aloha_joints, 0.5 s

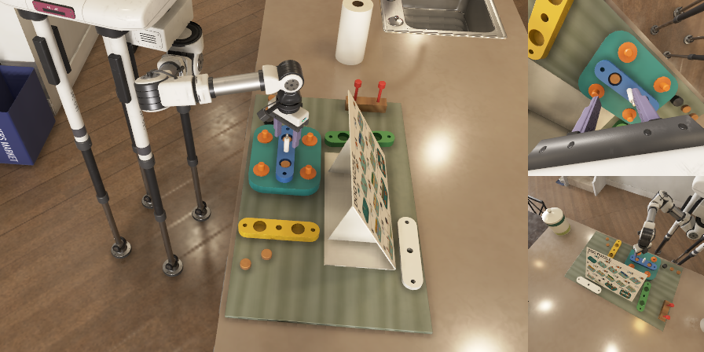R joints 82 112 -77 103 -66 96 -43, 656 -206 169, 0 1 -100, -92 39 0, 56. Torso joints 634. Base. Camera 929 -1231 1226, -21 62 -76, 95 33 1
[1.439, 1.951, -1.349, 1.793, -1.143, 1.684, -0.745, 0.51, 0.634, 0.000, 0.000, 0.000]

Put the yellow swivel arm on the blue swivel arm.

[1.426, 1.930, -1.465, 1.537, -1.209, 1.681, -0.663, 0.60, 0.634, 0.000, 0.000, 0.000]
